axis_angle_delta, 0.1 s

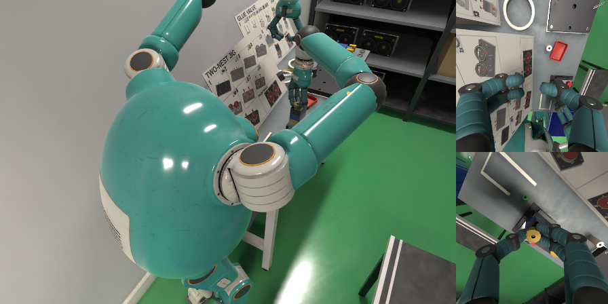R 472 70 985, -1 1 -100, 43 90 1, 15, tips 0 -16 144, 12 15 145, -12 17 145. L 587 263 1112, -1 0 -100, 37 -93 0, 22, tips 0 20 129, 12 -19 130, -12 -19 130. Base. Camera -222 -502 1619, 40 59 -70, 80 -60 -4

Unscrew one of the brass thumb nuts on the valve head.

right position: 0.4 -0.1 0.0; rotation: 0.00 -0.02 1.00 28.6; gripper: 0.0; thumb: 0.0 2.1 -0.9; index: 0.0 -1.5 -0.6; middle: 0.0 -1.5 -0.5
left position: 0.1 0.0 -0.1; rotation: 0.27 0.95 0.14 0.1; gripper: 2.2; thumb: 0.0 0.0 0.0; index: 0.0 0.0 0.0; middle: 0.0 0.0 0.0
base: 0.0 0.0 0.0
